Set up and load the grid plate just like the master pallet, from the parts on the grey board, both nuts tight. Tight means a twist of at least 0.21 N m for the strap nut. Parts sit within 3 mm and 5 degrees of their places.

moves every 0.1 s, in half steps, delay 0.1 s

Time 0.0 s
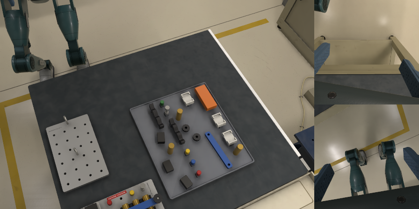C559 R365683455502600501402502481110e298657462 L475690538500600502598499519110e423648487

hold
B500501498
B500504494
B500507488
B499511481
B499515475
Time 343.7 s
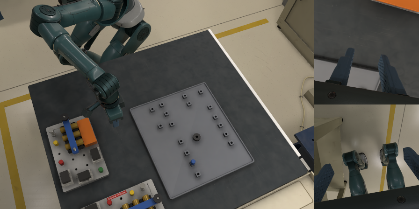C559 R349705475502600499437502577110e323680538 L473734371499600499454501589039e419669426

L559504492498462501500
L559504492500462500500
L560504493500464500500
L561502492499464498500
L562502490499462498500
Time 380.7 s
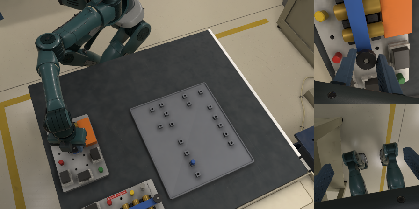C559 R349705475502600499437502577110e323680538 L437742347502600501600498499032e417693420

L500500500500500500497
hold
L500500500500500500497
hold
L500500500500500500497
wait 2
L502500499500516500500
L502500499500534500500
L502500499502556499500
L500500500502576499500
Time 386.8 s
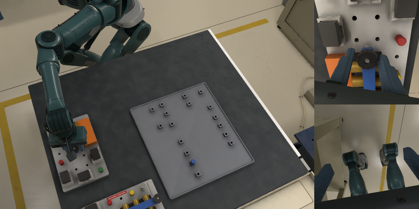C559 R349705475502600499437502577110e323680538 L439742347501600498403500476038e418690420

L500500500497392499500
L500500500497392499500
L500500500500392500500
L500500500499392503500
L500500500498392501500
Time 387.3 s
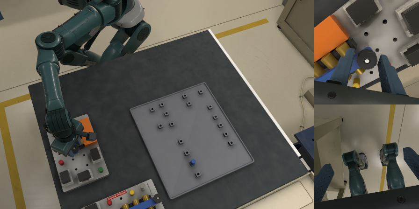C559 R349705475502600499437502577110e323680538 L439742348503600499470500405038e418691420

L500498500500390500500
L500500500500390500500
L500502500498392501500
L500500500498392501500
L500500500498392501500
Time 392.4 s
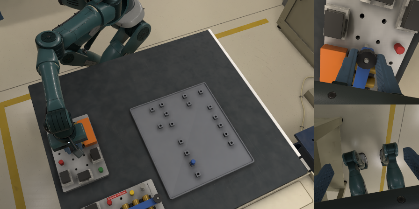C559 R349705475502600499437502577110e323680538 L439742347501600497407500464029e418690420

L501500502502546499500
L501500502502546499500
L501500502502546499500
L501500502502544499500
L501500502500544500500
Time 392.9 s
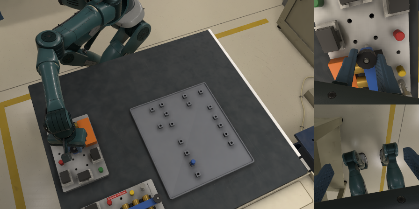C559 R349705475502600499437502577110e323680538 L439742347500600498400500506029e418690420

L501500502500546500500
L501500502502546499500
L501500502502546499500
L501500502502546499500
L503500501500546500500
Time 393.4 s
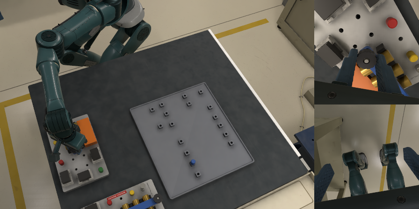C559 R349705475502600499437502577110e323680538 L439742346500600498412500548029e418689420

L503500501500546500500
L503500501501546497500
L503500501501546497500
L503500501500544500500
L503500501500542500500
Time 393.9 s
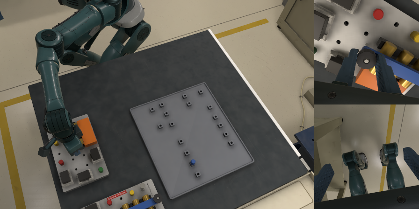C559 R349705475502600499437502577110e323680538 L439742346499600499441501581029e418689420

L503500501502532499500
L503500501502522499500
L503500501500516500500
L503500501500514500500
L503500501499514498500
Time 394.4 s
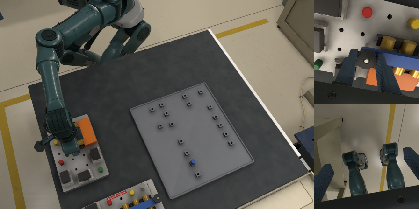C559 R349705475502600499437502577110e323680538 L438742346499600499463500593029e418688420

L503500501501514497500
L503500501502514499500
L503500501500516500500
L501500502500516500500
L500500500500514500500
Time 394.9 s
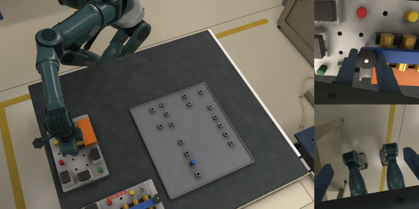C559 R349705475502600499437502577110e323680538 L438742346499600500477500597029e418688420

L500500500500514500500
L500500500500516500500
L501500502500516500500
L501500502502514499500
L501500502502514499500
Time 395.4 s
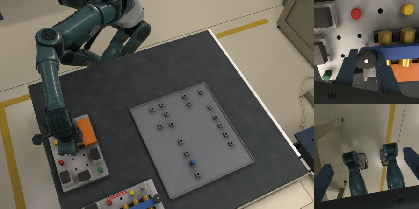C559 R349705475502600499437502577110e323680538 L438742346499600500491500600029e418688420

L500500500500516500500
L500500500500516500500
L500500500500518500500
L502500499500528500500
L502500499500540500500
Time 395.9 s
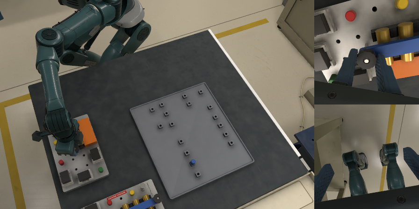C559 R349705475502600499437502577110e323680538 L438742346499600500508500600029e418687420

L502498499500544500500
L500498500502546499500
L500498500502546499500
L500498500500544500500
L500498500500532500500
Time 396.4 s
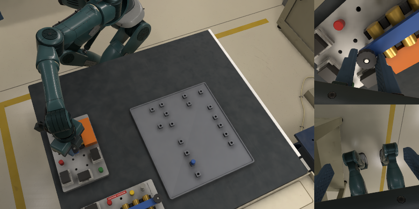C559 R349705475502600499437502577110e323680538 L437742346500600501547499588029e419687420

L500498500500520500500
L500498500500514500500
L500498500499512498500
L500498500500512500500
L500498500500512500500
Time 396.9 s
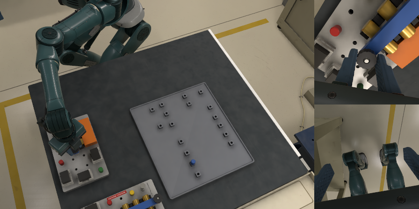C559 R349705475502600499437502577110e323680538 L437742346500600501562499578029e418686420

hold
hold
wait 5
L500496500500500500509
hold
hold
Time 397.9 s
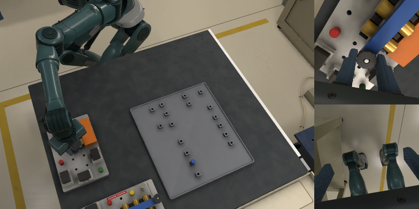C559 R349705475502600499437502577110e323680538 L437742346500600501565499576030e418686420

hold
L500502500500492500500
L501502502500478500500
L501502502500456500500
L500500500500434500500
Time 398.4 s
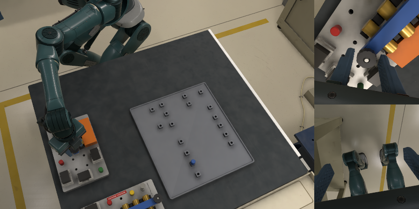C559 R349705475502600499437502577110e323680538 L437741346500600501559499580038e418686420

L499500498500418500500
L500500500498408501500
L500500500498404501500
L500500500498402501500
L500500500500402500500
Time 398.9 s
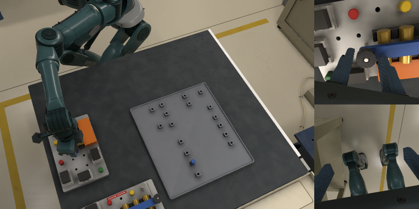C559 R349705475502600499437502577110e323680538 L438741346499600500487500599038e418688420

L501500502500402500500
L500500500497402499500
L500500500497402499500
L500500500498402501500
L502500499498402501500
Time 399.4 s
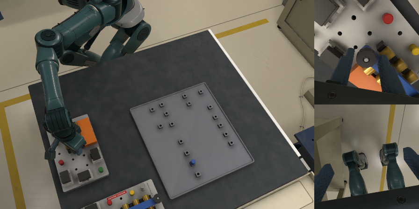C559 R349705475502600499437502577110e323680538 L439741347500600498413501549038e417689420

L502500499500402500500
L500500500500402500500
L500500500498402501500
L500500500498402501500
L500500500498406501500
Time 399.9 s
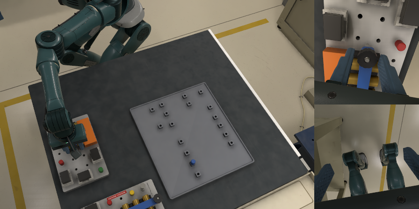C559 R349705475502600499437502577110e323680538 L439741348501600498408500460038e418690420

L500500500500412500500
L500500500500426500500
L500500500500446500500
L500500500500468500500
hold
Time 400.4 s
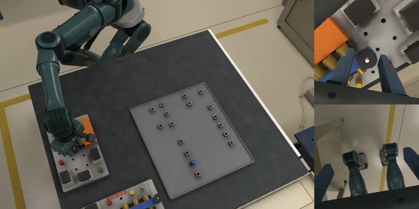C559 R349705475502600499437502577110e323680538 L439741348503600499459500409038e418691420

hold
hold
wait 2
L500502500
hold
hold
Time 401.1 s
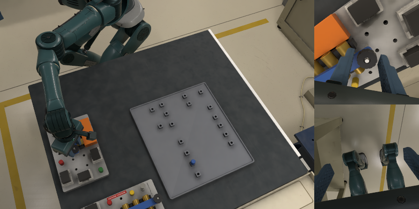C559 R349705475502600499437502577110e323680538 L439742348503600499464500407038e418691420

hold
L500500500498500501496
hold
L500500500500500500496
L500500500502500499496
L500500500500500500496
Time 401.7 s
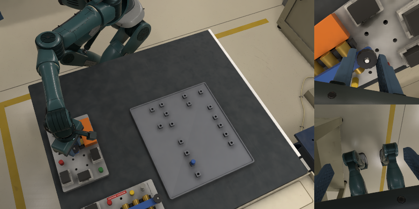C559 R349705475502600499437502577110e323680538 L439742348502600498464499407030e417691420

L500500500500500500496
hold
L501500502500500500496
L501500502500498500505
hold
L501500502500500500500
hold
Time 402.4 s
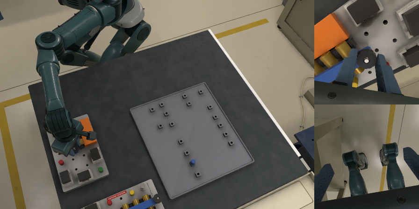C559 R349705475502600499437502577110e323680538 L439742348502600498464499407029e418691420

hold
L500500500500510500500
L500500500500520500500
L501500502500526500500
L501500502500530500500
L501500502502532499500
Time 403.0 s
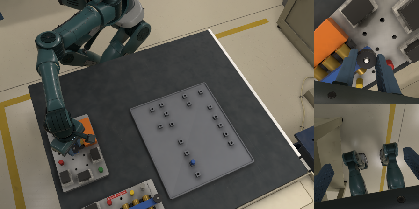C559 R349705475502600499437502577110e323680538 L439742348502600498451499413029e418691420

L501500502502534499500
L501500502500534500500
L501502502500532500500
L501500502502532499500
L501500502502534499500
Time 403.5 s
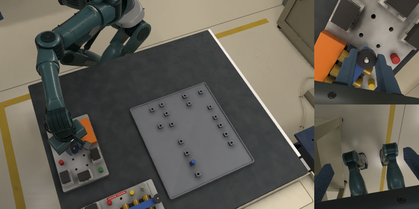C559 R349705475502600499437502577110e323680538 L439742348502600497427499432029e417691420

L501500502502534499500
L501500502502532499500
L501500502502532499500
L500500500500532500500
L502500499500532500500
